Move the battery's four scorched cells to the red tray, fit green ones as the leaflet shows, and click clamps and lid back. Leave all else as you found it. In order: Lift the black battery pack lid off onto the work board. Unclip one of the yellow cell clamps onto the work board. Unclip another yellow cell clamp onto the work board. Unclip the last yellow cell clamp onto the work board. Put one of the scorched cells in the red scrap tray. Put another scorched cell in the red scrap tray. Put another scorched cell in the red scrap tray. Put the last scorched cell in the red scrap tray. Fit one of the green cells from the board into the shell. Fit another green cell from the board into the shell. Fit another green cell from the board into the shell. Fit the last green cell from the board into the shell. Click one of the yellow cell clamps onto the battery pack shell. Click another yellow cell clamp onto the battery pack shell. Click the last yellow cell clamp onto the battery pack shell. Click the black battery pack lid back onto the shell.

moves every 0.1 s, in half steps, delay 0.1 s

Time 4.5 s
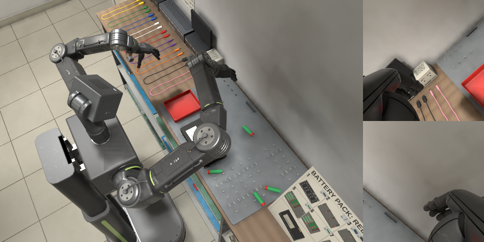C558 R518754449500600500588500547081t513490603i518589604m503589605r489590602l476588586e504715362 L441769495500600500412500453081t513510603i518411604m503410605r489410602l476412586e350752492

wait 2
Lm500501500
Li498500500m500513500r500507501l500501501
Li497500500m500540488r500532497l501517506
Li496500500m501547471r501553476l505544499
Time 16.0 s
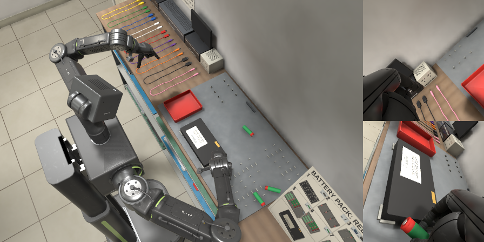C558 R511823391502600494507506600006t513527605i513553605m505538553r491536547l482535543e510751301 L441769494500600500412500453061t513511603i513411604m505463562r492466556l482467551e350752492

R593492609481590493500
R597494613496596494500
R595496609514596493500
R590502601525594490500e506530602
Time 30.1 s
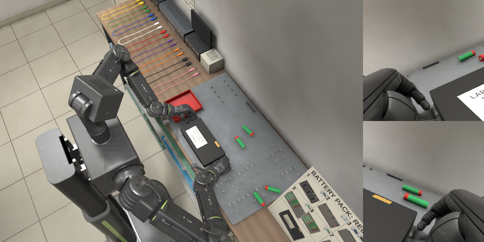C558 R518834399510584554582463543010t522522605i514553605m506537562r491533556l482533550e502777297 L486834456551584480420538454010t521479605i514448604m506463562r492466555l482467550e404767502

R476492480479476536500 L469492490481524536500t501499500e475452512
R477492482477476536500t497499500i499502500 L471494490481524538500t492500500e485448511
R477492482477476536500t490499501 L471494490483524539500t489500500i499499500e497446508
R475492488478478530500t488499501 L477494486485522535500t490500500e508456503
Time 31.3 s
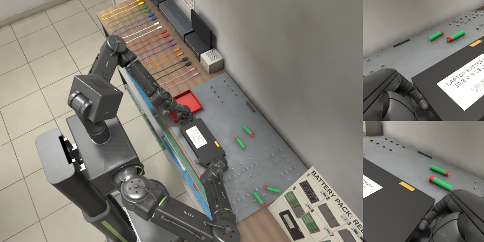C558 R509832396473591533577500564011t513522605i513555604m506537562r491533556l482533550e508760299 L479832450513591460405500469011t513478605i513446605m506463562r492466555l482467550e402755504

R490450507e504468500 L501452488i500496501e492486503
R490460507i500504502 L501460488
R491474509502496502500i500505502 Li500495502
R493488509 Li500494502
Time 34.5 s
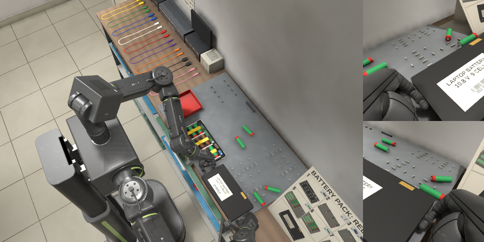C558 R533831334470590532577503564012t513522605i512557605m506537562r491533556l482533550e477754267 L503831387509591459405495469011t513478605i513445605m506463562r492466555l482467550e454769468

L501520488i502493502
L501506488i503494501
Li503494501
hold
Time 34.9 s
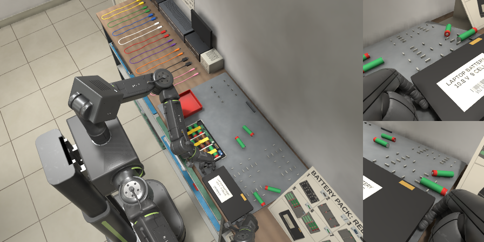C558 R533835333470590531577504564012t513522605i512557605m506537562r491533556l482533550e479754268 L503835387509591459405496469012t513478605i512444605m506463562r492466555l482467550e454771467

Li503494501
hold
R492500505504496500500 L498500494500504494500
R496500498506496496500 L492500501501504492500
R499498492507496491500 L488498507503502488500
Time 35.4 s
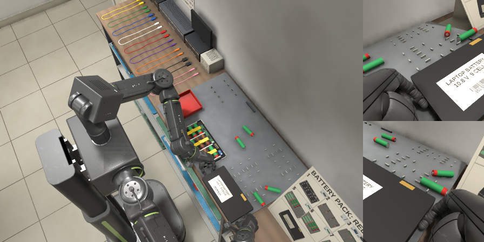C558 R533835333470590532577503564012t513522605i512557606m506537562r491533556l482533550e479754268 L503835387510591459405497469013t513478605i512442605m506463562r492466555l482467550e454771467

R503492488507496489500i503502501 L487494511503500488500
R503474486 L487474511i502498501
R501450490i500499500 L489450513502500494500i500501500e499470516
R495432510498494496500i498498499 L484432529504500498500i498504499
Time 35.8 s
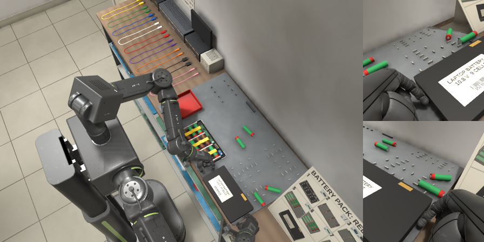C558 R534833332474590534576497565014t513522605i515559607m506537562r491533556l482533550e478754267 L501833389515590460405502469015t513478605i515438607m506463562r492466555l482467550e453772468

R485426535494488494500i498498499 L476426556508500499500i498505499
R471440570489480491500i498498499 L461440593514498501500e459438571
R461460599487472487500 L447456624518496503500i499502500e438438585
R453478620485468485500 L439472647520494504500e419438592
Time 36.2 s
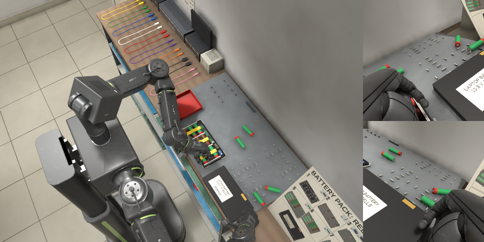C558 R532823337474592530571497570012t513522605i513557605m506537562r491533556l482533550e474753265 L498823398516592464405504469012t513478605i513443606m506463562r492466555l482467550e450764475

R450486628485464483500 L436482655522494504500e403442594
R446488630487464481500 L436486657522494504500e390446589
R446490630487464481500 L434488657525494506500e380450581
R444490631489464481500e583498568 L434488659525494506500e369452576
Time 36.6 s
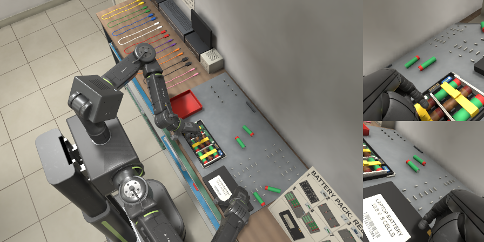C558 R525822356478596517557498582012t513522605i513557605m506537562r491533556l482533550e483752270 L489820422515596476406506467012t513478605i513443606m506463562r492466555l482467550e437755490

R446490630489464481500e588498580 L432488660525494506500e356456563
R444490631490464479500 L432490660523494506500e340474556
R446488630490464479500 L432490660523494506500e331486543
R445490627492464479500 L434490655523494506500e328504529
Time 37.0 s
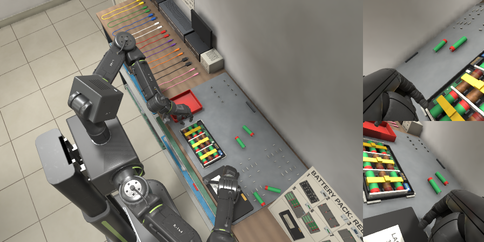C558 R517820376486599507539499592012t513522605i513557605m506537562r491533556l482533550e497752282 L479818447513598488407508465012t513478605i513443606m506463562r492466555l482467550e415749501

R449490622494466478500 L437488649523494506500e339508514
R454492608494470480500 L446488630520494504500
R461492591497476484500 L456490610518494505500
R473494562499482488500 L470492575
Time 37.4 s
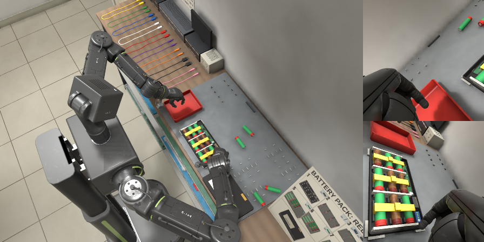C558 R510819395496600501522500597012t513522605i513557605m506537562r491533556l482533550e509752298 L470817470510599499408509463012t513478605i513443606m506463562r492466555l482467550e389749505

R485498535 L481496542
hold
L496498504
R500498498500500500500 L498498500502500500500
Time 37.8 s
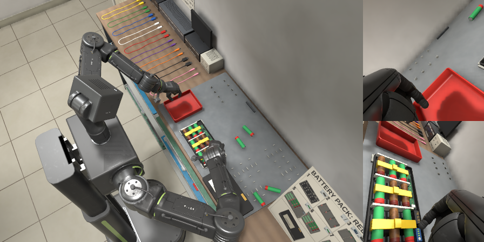C558 R508819401500600500516500599012t513522605i513557605m506537562r491533556l482533550e513752307 L467816477509600503408510462012t513478605i513443606m506463562r492466555l482467550e380750504

hold
R498498498
hold
Rt500498501i500503501
Rt499489502i499513502
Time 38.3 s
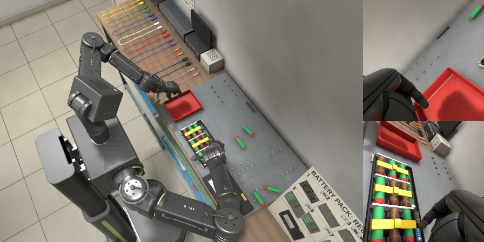C558 R508819401500600500516500599012t513522605i513557605m506537562r491533556l482533550e513752307 L467816478509599504408510462012t513478605i513443606m506463562r492466555l482467550e380750504

Rt500478501i500524501
Rt500472498i500527498
Rt501477496i501520496
Rt500486497
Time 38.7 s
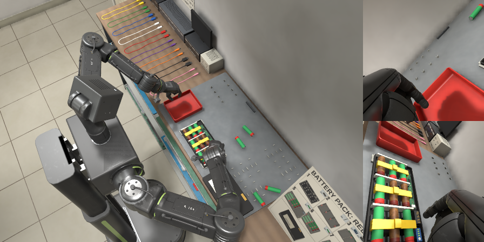C558 R508819401500600500516500599048t512499606i512582606m506537562r491533556l482533550e513752307 L467816478509599504408510462012t513478605i513443606m506463562r492466555l482467550e380750504

hold
hold
hold
R496502504502486500500t500502500i499498500
R493506511502472500500t500507501i499493497
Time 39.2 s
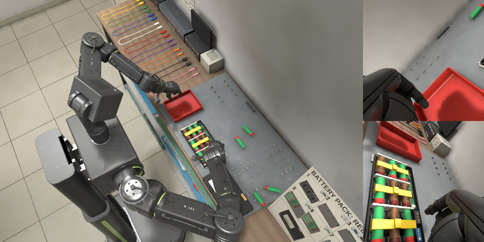C558 R508819401500600500516500599059t512489603i513585605m506537562r491533556l482533550e513752307 L467816478509599504408510462012t513478605i513443606m506463562r492466555l482467550e380750504

R487510519502450500500t501510499i500489491
R482514525504434500500t500513494i500491490
R482516529506424500500t500514487i501491488
R482518529506422500500t500511488i501491493
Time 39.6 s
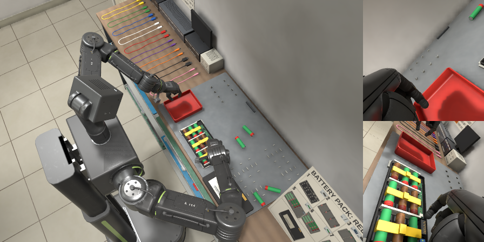C558 R506821404500600501490499599040t513502601i513573597m506537562r491533556l482533550e514751310 L467816478509599504408510462012t513478605i513443606m506463562r492466555l482467550e380750504

R484524527506432502500t500510492i501490496
R488528521506446502500t501509497i501491499
R491530513504466502500t501508499
R494530504t500504500
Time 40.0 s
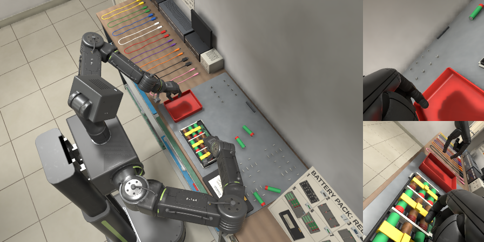C558 R504825408498600503456496590022t513515591i514561592m506537562r491533556l482533550e516754317 L467816478509599504408510462012t513478605i513443606m506463562r492466555l482467550e380750504

R496524500t500501500
R498518498
R498512498t501502500
Rt500501499i500498499e500500504
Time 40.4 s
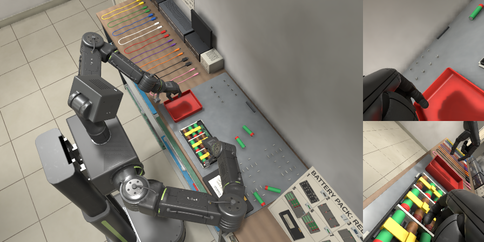C558 R504828409498600504452496588018t514517591i514559592m506537562r491533556l482533550e516757319 L467816478509599504408510462012t513478605i513443606m506463562r492466555l482467550e380750504

Rt500504498i500495498m500500499r500501498l500500499
Rt500501500i500501500m500500501r500501500l501500500
Ri500502500
Rt500500501r500500501
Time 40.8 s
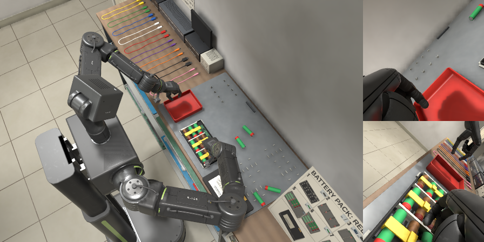C558 R504829409498600504452496588014t514520590i514557591m506536562r491534555l482533549e516757320 L467816478509599504408510462012t513478605i513443606m506463562r492466555l482467550e380749504

R498500498i500501500
R498510498
R498524498
R498532498
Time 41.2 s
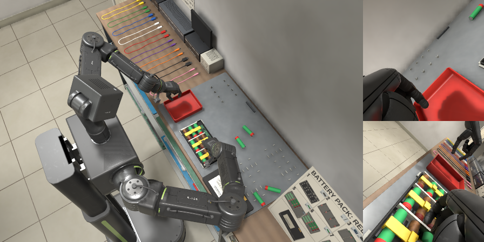C558 R504830409498600504452496588015t514520591i514559591m506537563r491534556l483533550e516757320 L467816478509599504408510462012t513478605i513443606m506463562r492466555l482467550e380749504

R498534498
R498526498
hold
hold
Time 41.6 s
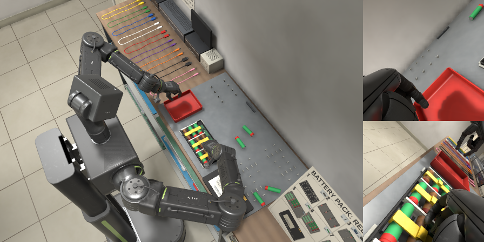C558 R504835409498600504452496588015t514520591i514559591m506537563r491534556l483533550e516760321 L467816478509599504408510462012t513478605i513443606m506463562r492466555l482467550e380749504

hold
Rt501503500i500498500
R500502498t501505500i500496500
hold
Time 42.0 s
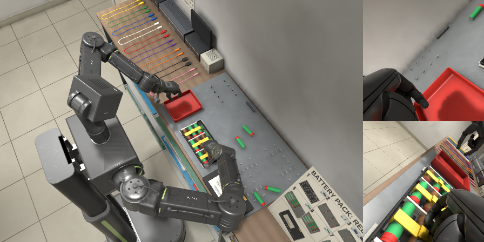C558 R504835409498600504452496588014t514521590i514558591m506537563r491534556l483533550e516761321 L467816478509599504408510462012t513478605i513443606m506463562r492466555l482467550e380749504

Ri500496501
Ri500496501
Rt500500501i501495500
Rt500496501i501495500
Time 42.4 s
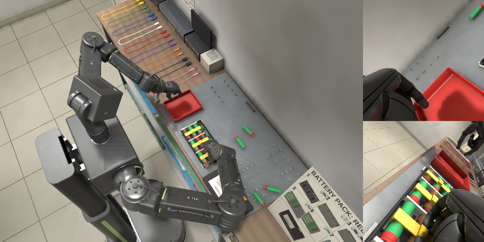C558 R504835408498600504452496588008t515525590i515553592m506537563r491534556l483533550e516761321 L467816478509599504408510462012t513478605i513443606m506463562r492466555l482467550e380749504

Ri501495500
R498502498t500501500i500498499m500500499
Rt501507498i501494497m500500498r500500498l500500499
Rt501513496i502490494m500500497l500500498
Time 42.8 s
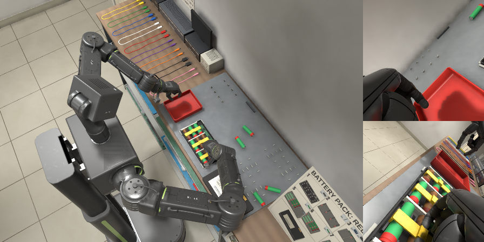C558 R504835409498600504452496588007t515523590i515550592m506537562r491534556l483533550e516761321 L467816478509599504408510462012t513478605i513443606m506463562r492466555l482467550e380749504

Rt501513495i502489493r500500497
R498498498t501513495i502487493m500500497l501500498
R498496498m500500497r500500498l501500498
Rr500500498
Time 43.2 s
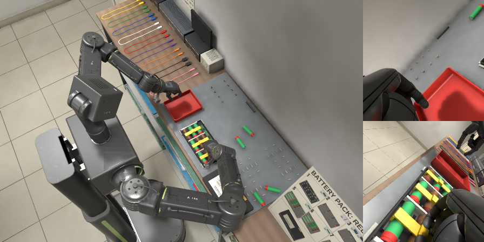C558 R504835409498600504452496588004t515527589i515550591m506537559r491534553l483533547e516761321 L467816478509599504408510462012t513478605i513443606m506463562r492466555l482467550e380749504

R500494498i502487492m500500497r500500498l500500498
R500494498
R498492498m500500497r500500498l500500498
R498490498
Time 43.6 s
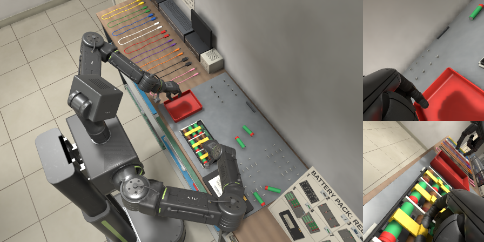C558 R504834409498600504452496588004t515527590i516550592m506537556r492534551l482533545e516760321 L467816478509599504408510462012t513478605i513443606m506463562r492466555l482467550e380749504

R498482498
R500472498m500501498r500501498l500501499e504478500
R500464500e504474502
R498464500e502480496
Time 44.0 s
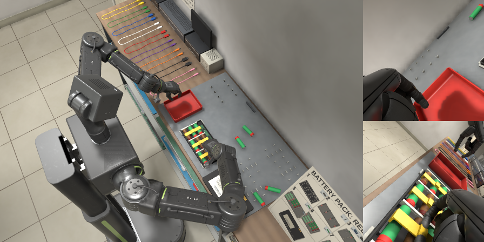C558 R504832408498600504452496588004t515527590i516550592m506537553r492534549l482534544e516759320 L467816478509599504408510462012t513478605i513443606m506463562r492466555l482467550e380749504

Re500490496 L500498498
R498486498
hold
hold
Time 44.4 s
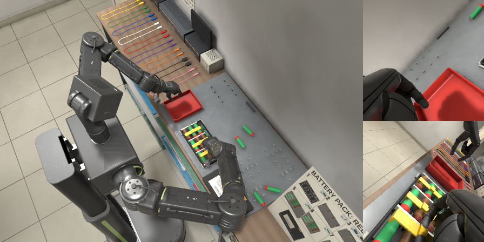C558 R504828409498600504452496588004t515527590i516550592m506538553r492535548l482534544e516756320 L467816478509599504408510462012t513478605i513443606m506463562r492466555l482467550e380749504

hold
R505492484
R513488465
R527486436502500498500
R539492409
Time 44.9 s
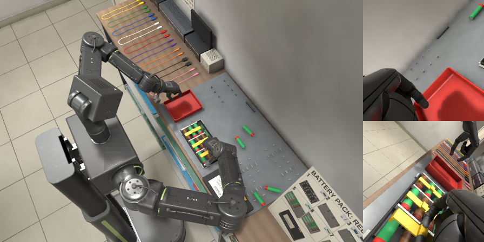C558 R505827407498600504452496588004t515527590i516550592m506538553r492535548l482534544e516756318 L467816478509599504408510462012t513478605i513443606m506463562r492466555l482467550e380749504

R551496382504500500500e464498396
R558498363504502500500
R561498353504502500500
R563496349504502500500
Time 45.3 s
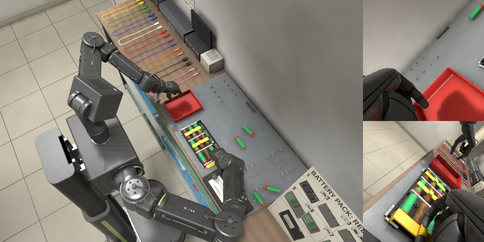C558 R512826391499600506452495588004t515527590i516550592m506538553r492535548l482534544e511756303 L467816478509599504408510462012t513478605i513443606m506463562r492466555l482467550e380749504

R565496347504500500500
R565498349504500500500
R565498349504500500500
R563502353504502500500
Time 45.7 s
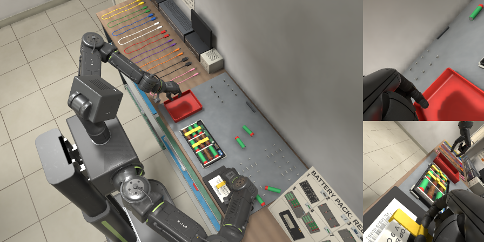C558 R522826368499600509453492588004t515527590i516550592m506538553r492535548l482534544e500756286 L467816477509599504408510462012t513478605i513443606m506463562r492466555l482467550e380750504

R556512367504502498500
R546522390
R530534425e496498494
R517538459e502502504
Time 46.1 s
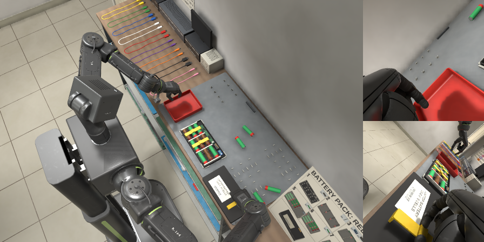C558 R531827347500599511454490588004t515527590i516550592m506538553r492535548l482534544e493756279 L467816477509599504408510462012t513478605i513443606m506463562r492466555l482467550e380750504

R507528481
hold
hold
hold
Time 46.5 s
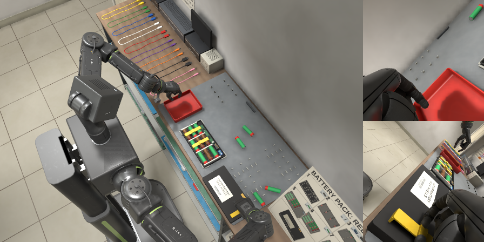C558 R533832342500599511454490588004t515527590i516550592m506538553r492535548l482534544e494756279 L467816477509599504408510462012t513478605i513443606m506463562r492466555l482467550e380749504

R498500500
hold
Rt503511495r500501499l500501499
hold
hold
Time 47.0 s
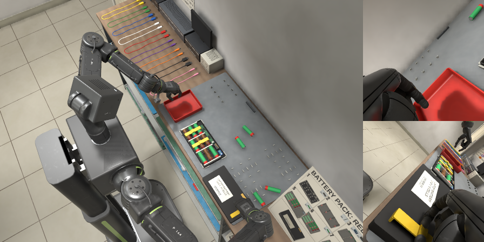C558 R533832342500599511454491588004t515527590i516550592m506538553r492535548l482535543e494756279 L467816477509599504408510462012t513478605i513443606m506463562r492466555l482467550e380749504

R498498502
hold
hold
R498498500
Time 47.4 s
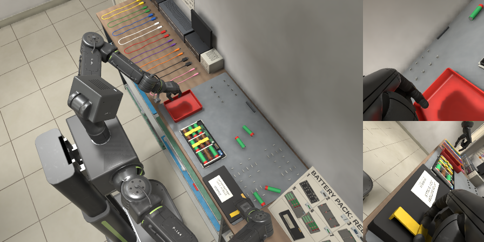C558 R533832342500599511454491588004t516527590i516549592m506538553r492535547l482535543e494756279 L467816477509599504408510462012t513478605i513443606m506463562r492466555l482467550e380749504

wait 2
Rt500506498i500493496
Rt499500500i500499500
Rt500499500i500501500
Rt500499500i500502500
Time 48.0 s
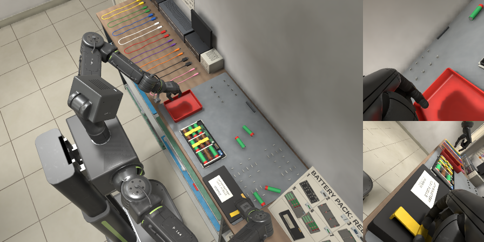C558 R533832342500599511454491588006t516526590i516550592m506538553r492535547l482535543e494756279 L467816477509599504408510462012t513478605i513443606m506463562r492466555l482467550e380749504

Rt500498500i500502499
Rt500497500i500502499
Rt499492501i500508499m500499504r500500502l500499503
Rt499494501i499507500m500500505r500499503
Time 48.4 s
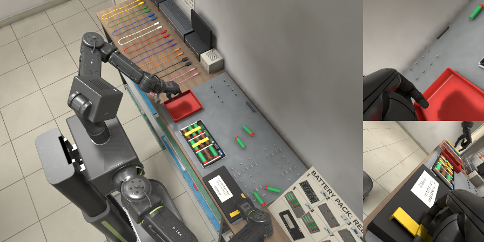C558 R533832342500599511454491588010t516523590i516553591m506538553r492535547l482535543e494756279 L467816477509599504408510462012t513478605i513443606m506463562r492466555l482467550e380749504

Rt499498500m500500506r500498504l500498505
Ri499501500m500500505r500499505
Rt499502499i499500500m500500504l500500503
Rt499501500m500499503r500500503l501500501
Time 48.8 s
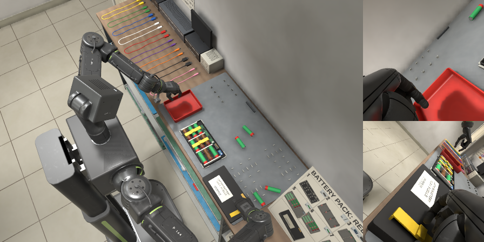C558 R533832342500599511454491588016t515519590i515559591m506537560r492534552l482533548e494756279 L467816477509599504408510462012t513478605i513443606m506463562r492466555l482467550e380749504

R498488500t499500500l501500501
R498470500r500500502l500500501
R493452511l500500501
R482444529m500500501l500500501
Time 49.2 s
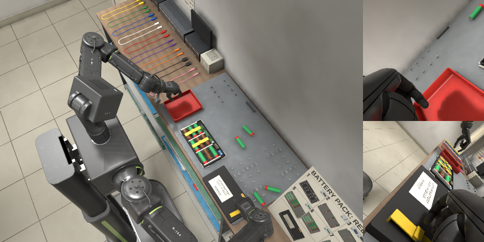C558 R533830342500599511454491588015t514520590i514559591m506536562r492534555l482533549e494756279 L467816477509599504408510462012t513478605i513443606m506463562r492466555l482467550e380749504

R469450561
R453464598
R440478629498498502500
R429490650496498502500e555502558
